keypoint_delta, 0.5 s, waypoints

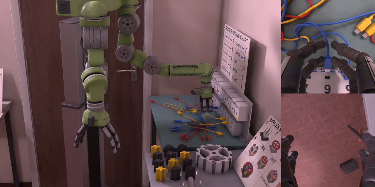R -153 653 1141, 0 100 0, 96 0 -29, 126, tips 18 -74 147, 18 74 147, -18 74 147, -18 -74 147. L 396 864 1938, 8 100 0, -9 0 100, 8, tips 18 12 146, 18 -12 147, -18 -13 147, -18 13 147. Base. Camera 918, 0 37 93, 100 -1 0

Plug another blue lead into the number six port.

L508504501501500504502500495t500500500i500500500m500519491r500481492 B500500500
